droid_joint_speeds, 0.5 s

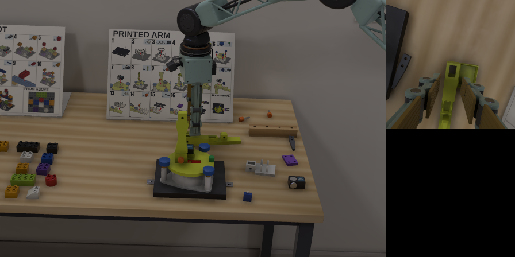R joints 37 55 66 0 60 134, 814 -586 870, -1 1 -100, 16 -99 -1, 40. Torso joints 42. Base. Camera 836 1162 1813, -1 -88 -48, -100 -1 4

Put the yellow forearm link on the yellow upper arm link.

[0.00, 0.01, 0.00, 0.00, -0.02, 0.00, 0.77, 0.000, 0.000, 0.000, 0.000]
